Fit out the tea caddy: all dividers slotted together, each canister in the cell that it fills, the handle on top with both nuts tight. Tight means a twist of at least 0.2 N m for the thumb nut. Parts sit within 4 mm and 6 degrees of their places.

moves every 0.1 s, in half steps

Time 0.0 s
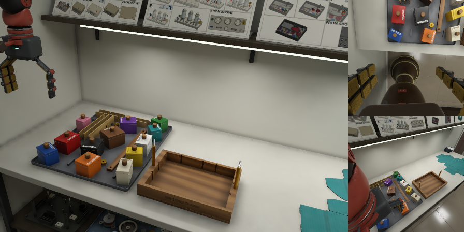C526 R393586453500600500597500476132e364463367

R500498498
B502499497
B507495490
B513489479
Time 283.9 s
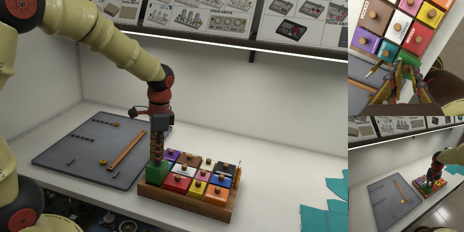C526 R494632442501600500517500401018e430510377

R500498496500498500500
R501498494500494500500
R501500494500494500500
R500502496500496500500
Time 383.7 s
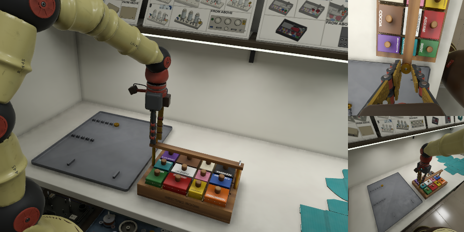C526 R490624462500600501474501403023e433511385

R498496496500580500500
R498496496500580500500
R498498496502580500500
R498496496500580500500
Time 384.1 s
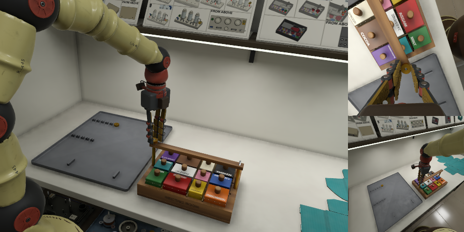C526 R490624462500600501427501432023e432510385

R500496498500582500500
R500496498500582500500
R500496498502580500500
R500496498502580500500
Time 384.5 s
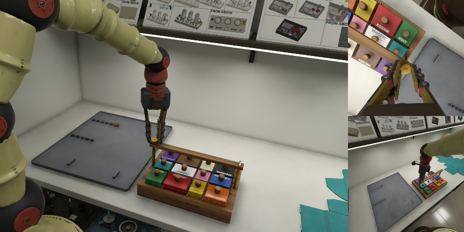C526 R489624462501600501402501481023e432510385

R500496498502564500500
R500496498500534500500
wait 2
R500496498500500500514
hold
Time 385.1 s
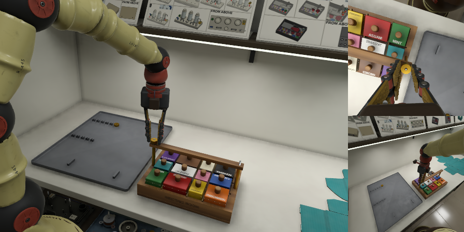C526 R489624462501600500400501503023e432510385

hold
hold
hold
R498498496
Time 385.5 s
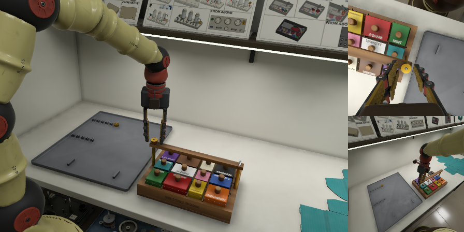C526 R490624462501600500400501503038e433510385

hold
hold
hold
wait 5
R500498496500486500500
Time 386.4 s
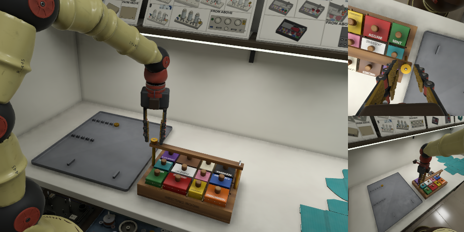C526 R489624462501600500400501503037e432510385

R500498496500462500500
R500496496500442500500
R500496498500434500500
R500496498500432500500
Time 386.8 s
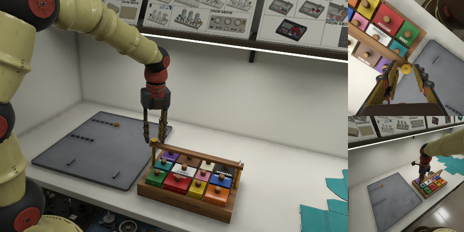C526 R489624462501600500407501464037e432510385

R500498498500432500500
R500498498502434500500
R500496496502434500500
R498496496500434500500
